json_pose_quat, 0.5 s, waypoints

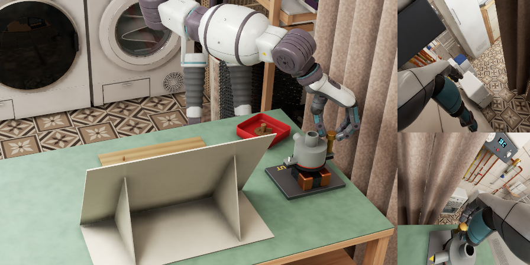R 851 155 144, 0 0 -100, 26 96 0, 21, tips 18 38 152, 34 80 154, 8 79 153. L 572 775 199, 0 0 -100, -100 0 0, 119, tips 21 13 152, 30 -130 154, 6 -130 154. Camera 2231 -368 1035, -84 11 -53, 12 99 2
{"right": {"position": [0.851, 0.155, 0.144], "rotation": [0.002, 0.133, 0.991, 0.000], "gripper": 0.021, "thumb": [0.018, 0.038, 0.152], "index": [0.034, 0.080, 0.154], "middle": [0.008, 0.079, 0.153]}, "left": {"position": [0.572, 0.775, 0.199], "rotation": [0.000, -0.707, 0.707, 0.000], "gripper": 0.119, "thumb": [0.021, 0.013, 0.152], "index": [0.030, -0.130, 0.154], "middle": [0.006, -0.130, 0.154]}}

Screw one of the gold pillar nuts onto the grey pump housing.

{"right": {"position": [0.852, 0.155, 0.143], "rotation": [0.002, 0.043, 0.999, -0.001], "gripper": 0.020, "thumb": [0.021, 0.040, 0.153], "index": [0.034, 0.079, 0.154], "middle": [0.009, 0.077, 0.154]}, "left": {"position": [0.572, 0.776, 0.199]}}
